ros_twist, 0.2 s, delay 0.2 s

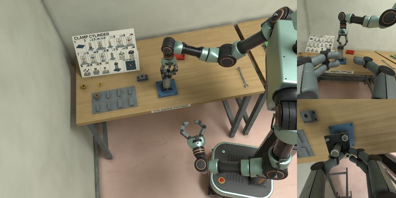R 593 -240 1041, 0 0 -100, -96 -27 0, 12, tips 0 -16 146, 12 14 146, -12 14 147. L 422 95 1080, 37 -92 11, -93 -37 0, 29, tips 0 24 129, 12 -23 131, -12 -23 131. Base. Camera 395 754 2317, 19 -52 -84, -97 -21 -9

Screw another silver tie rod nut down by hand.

right_twist: {linear: {x: -0.001, y: 0.002, z: -0.003}, angular: {x: 0.00, y: -0.01, z: 1.26}}
right_gripper: {position: 0.014}
right_thumb: {thumb_x: 0.000, thumb_y: 0.000, thumb_z: 0.000}
right_index: {index_x: 0.000, index_y: 0.001, index_z: 0.005}
right_middle: {middle_x: 0.000, middle_y: 0.000, middle_z: 0.000}
left_twist: {linear: {x: 0.000, y: 0.000, z: 0.000}, angular: {x: 0.00, y: 0.00, z: 0.00}}
left_gripper: {position: 0.029}
left_thumb: {thumb_x: 0.000, thumb_y: 0.000, thumb_z: 0.000}
left_index: {index_x: 0.000, index_y: 0.000, index_z: 0.000}
left_middle: {middle_x: 0.000, middle_y: 0.000, middle_z: 0.000}
cmd_vel: {linear: {x: 0.000, y: 0.000}, angular: {z: 0.00}}
